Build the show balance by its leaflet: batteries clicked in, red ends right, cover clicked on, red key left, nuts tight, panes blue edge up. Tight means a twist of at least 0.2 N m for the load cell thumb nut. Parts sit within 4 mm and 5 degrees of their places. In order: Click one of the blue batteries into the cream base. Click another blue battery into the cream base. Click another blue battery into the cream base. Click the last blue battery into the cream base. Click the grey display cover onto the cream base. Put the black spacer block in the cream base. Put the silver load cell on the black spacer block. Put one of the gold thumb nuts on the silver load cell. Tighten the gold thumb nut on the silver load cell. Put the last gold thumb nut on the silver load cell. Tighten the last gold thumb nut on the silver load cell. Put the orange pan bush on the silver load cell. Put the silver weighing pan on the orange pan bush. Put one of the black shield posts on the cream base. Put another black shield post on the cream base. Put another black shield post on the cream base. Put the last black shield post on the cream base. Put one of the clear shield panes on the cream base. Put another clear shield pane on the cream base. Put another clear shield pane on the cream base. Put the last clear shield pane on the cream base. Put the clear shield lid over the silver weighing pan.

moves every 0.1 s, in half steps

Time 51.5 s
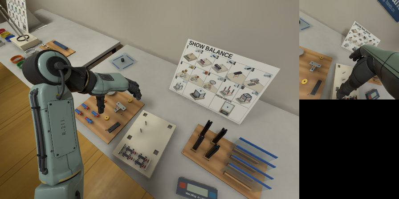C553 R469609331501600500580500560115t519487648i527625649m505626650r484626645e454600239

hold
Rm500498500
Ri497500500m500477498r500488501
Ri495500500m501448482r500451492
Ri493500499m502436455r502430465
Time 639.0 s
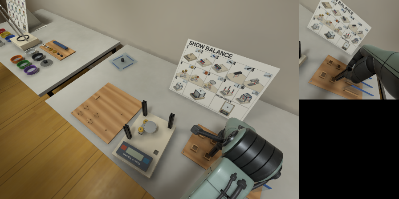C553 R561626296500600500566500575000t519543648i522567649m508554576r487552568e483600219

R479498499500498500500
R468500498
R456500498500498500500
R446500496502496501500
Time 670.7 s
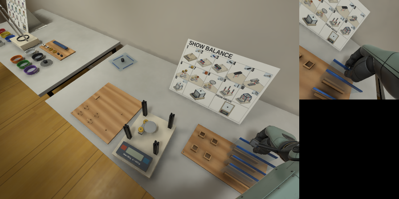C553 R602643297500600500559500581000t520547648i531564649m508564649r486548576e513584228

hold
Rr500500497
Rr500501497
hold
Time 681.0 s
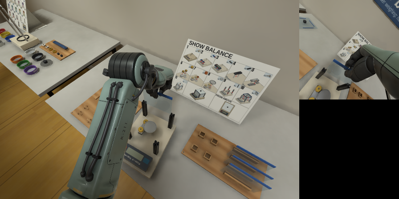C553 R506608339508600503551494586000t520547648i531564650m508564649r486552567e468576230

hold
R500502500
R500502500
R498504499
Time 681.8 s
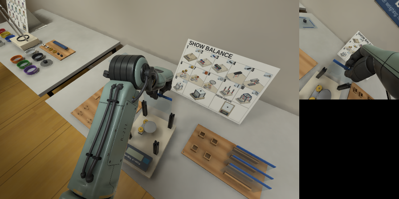C553 R506610339508600503551494586000t520547648i531564650m508564649r486552567e468576229

hold
hold
hold
R500502500
R503506499502500501500
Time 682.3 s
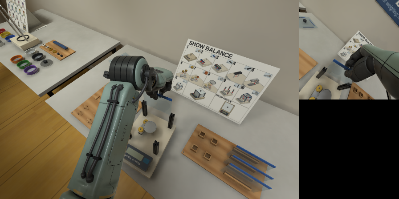C553 R506610339508600503551494586000t520547648i531564650m508564649r486552567e467576229

R504508498502500504500
R503510495502500504500
R503510495503500502500
R504510498503500502500
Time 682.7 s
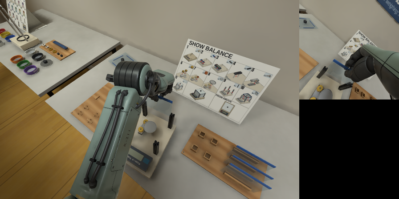C553 R507613338506600505551493586000t520547648i531564650m508564649r486552567e468577228

R504510498
R502510497501498503500
R502510497502498504500
R503510499502500501500
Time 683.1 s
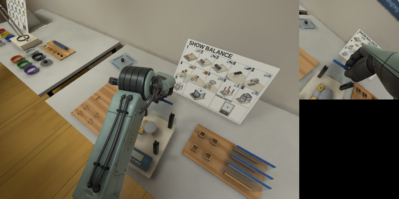C553 R507615338503600506551493586000t520547648i531564650m508564649r486552567e468577226

R500510500
R500510500
R500512500
R500510500
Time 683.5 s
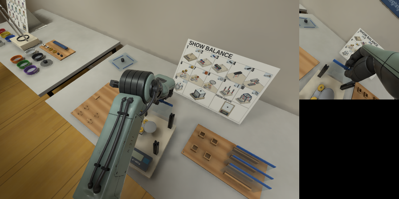C553 R507618338504600506551493586000t520547648i531564650m508564649r486552567e468577226

R500510500
R500510500
R500510500
R500510500
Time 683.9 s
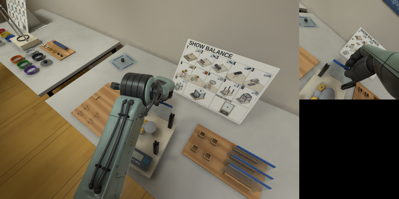C553 R507620338504600506551493586000t520547648i531564650m508564649r486552567e468577226

R500510500
R500510500
R501512498
R499512497
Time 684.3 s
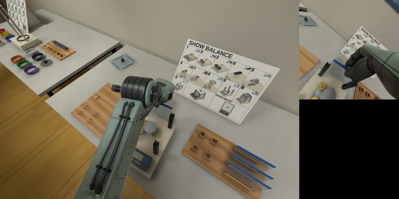C553 R508622338504600506551493586000t520547648i531564650m508564649r486552567e468578225

R498510499
R500510500
R500510500
R500510500
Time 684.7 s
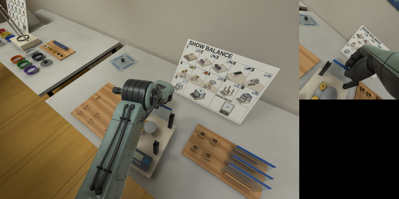C553 R507625338504600506551493586000t520547648i531564650m508564649r486552567e467578225

R500510500
R500510500
R500510500
R500510500
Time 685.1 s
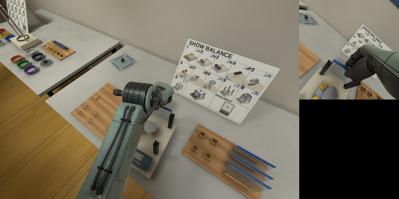C553 R507627338504600506551493586000t520547648i531564650m508564649r486552567e467578225

R500512500
R500512500
R500510500
R501508498
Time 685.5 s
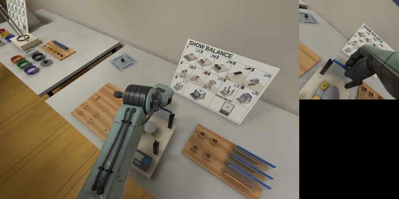C553 R507629338504600506551493586000t520547648i531564650m508564649r486552567e467578225

R499510497
R498512499
R500510500
R500510500
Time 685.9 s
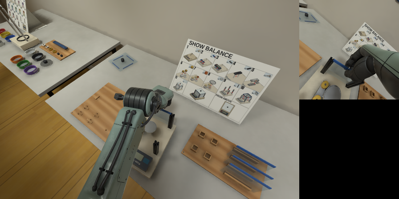C553 R507632338504600506551493586000t520547648i531564650m508564649r486552567e467578224

R500510500
R500508500
R500506500
R500506500
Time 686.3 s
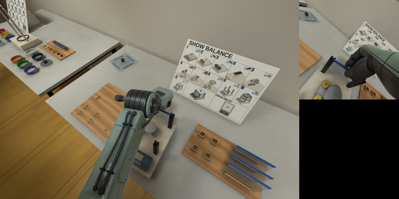C553 R507634338504600506551493586000t520547648i531564650m508564649r486552567e467578225

R500504500
R500504500
hold
R500502500
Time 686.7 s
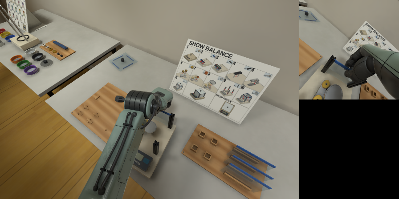C553 R507635338504600506551493586000t520547648i531564650m508564649r486552567e467578225

R500502500
R501504498
hold
R501506498
hold
R500500500
hold
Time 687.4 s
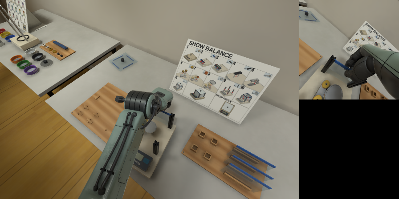C553 R507635338504600506551493586000t520547648i531564650m508564649r486552567e467578225

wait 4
Rt501511496i499494498m499494497
R499500497t500503499i500498499m500498499
Rt500499500i500501500m500501500
hold
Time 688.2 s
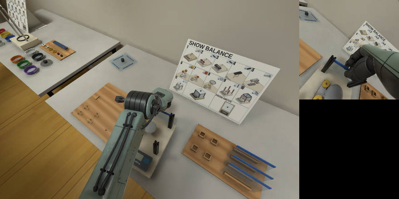C553 R507635338504600506551493586000t520546648i531564650m508565649r486552567e467578224

Ri500501500m500501500
Rt500499500i500501500m500501500
Rt500497500i500504500m500503500
Rt500492500i500509500m500508500r500498504
Ri500507500r500499506
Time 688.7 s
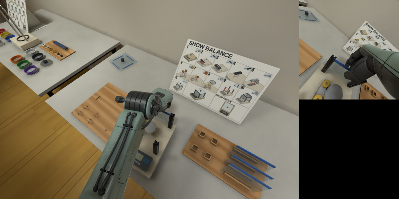C553 R507635338504600506551493586008t519542648i531569650m508569649r486552568e467578224

Rt500496500r500499506
Ri500502500r500499506
Rm500501500r500498505
Rr500498505
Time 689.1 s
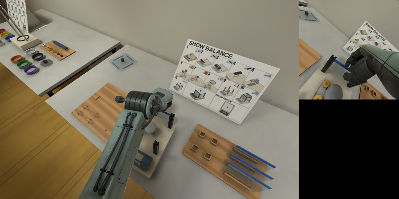C553 R507635338504600506551493586017t519538648i531575650m508574650r486549577e467578224

hold
hold
R500496500
R502492501
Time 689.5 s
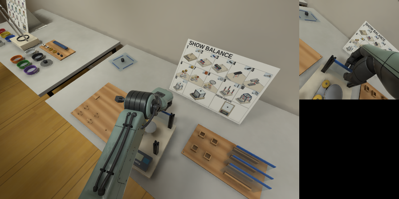C553 R507634338504600506551493586018t519538648i531575650m508575650r486548579e467578224

R502486501
R500480500
R500476500
R500472500
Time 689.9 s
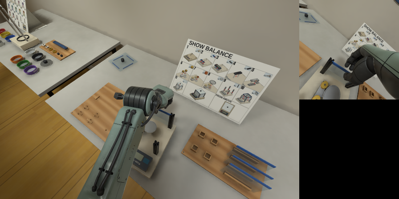C553 R508630338504600506551493586018t519538648i531575650m508575650r486548579e467578224

R500470500
R500474500
R500484500
hold
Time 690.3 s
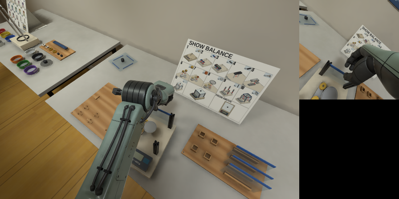C553 R508625338504600506551493586018t519538648i531575650m508575650r486548579e467578225

hold
hold
R510500495
R519498489
R530498483499502502500
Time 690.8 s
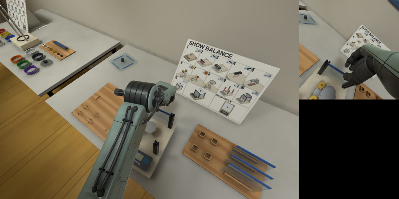C553 R510625337504600506551493586018t520538648i531575650m508575650r486548579e468578224

R540498478
R554498471497504501500
R560498465497504501500
R563496464497504501500
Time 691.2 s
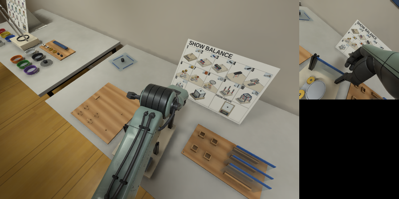C553 R521625330503600505553494585018t519538648i531575650m508575650r486548579e470578223

R563496464
R564496467499502502500
R564498467497504501500
R565498466497504501500
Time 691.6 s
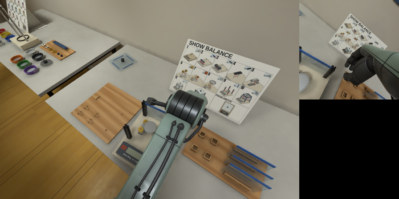C553 R533624324502600504554496584018t519538648i531575650m508575650r486548579e474578222

R563496464497504501500
R562494466497504501500
R564496467497504501500
R565498466497504501500
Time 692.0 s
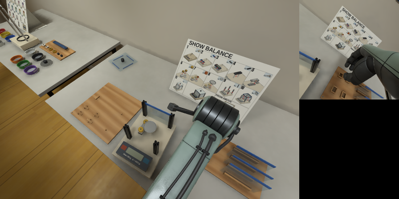C553 R549623315501600501557498582018t519538648i531575650m508575650r486548579e480577222

R563496464
R563500464497502501500
R562506466
R562510466
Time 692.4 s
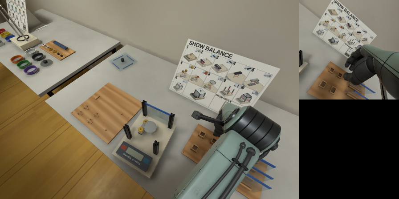C553 R561623308500600500558500581018t519538648i531575650m508575650r486548579e486575223

R562514466
R560516465
R562514466
R559516467
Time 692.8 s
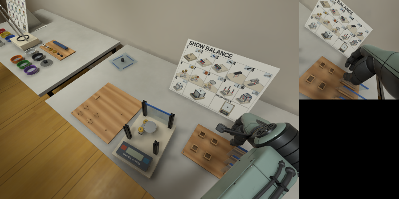C553 R577627300500600500558500581018t519538648i531575650m508575650r486548579e493572222

R559516467
R562518466
R561516468
R551516473
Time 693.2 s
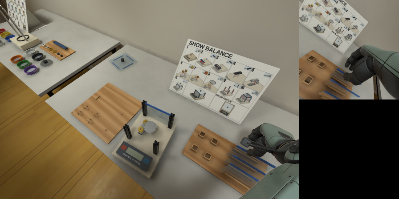C553 R590631292500600500558500581018t519538648i531575650m508575650r486548579e502568223

R537516479
R520518487
R508518495
R501510498
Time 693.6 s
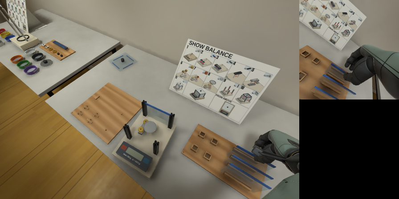C553 R596635289500600500558500581018t519538648i531575650m508575650r486548579e507566223

hold
hold
hold
R500502500
